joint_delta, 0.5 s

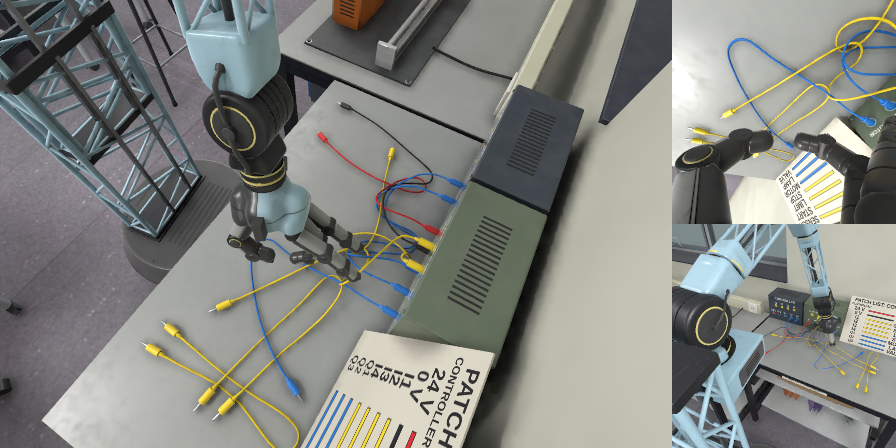R joints 11 59 -13 109 -21 0 -10, 654 -284 139, 16 -24 -96, 96 27 9, 25, tips 0 -25 158, 30 125 157, 0 23 160, -30 124 157. Torso joints 855. Camera 811 -469 712, -15 44 -89, 93 37 3

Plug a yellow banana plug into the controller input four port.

R566552500480631521628499i500500500m500501500r500500500
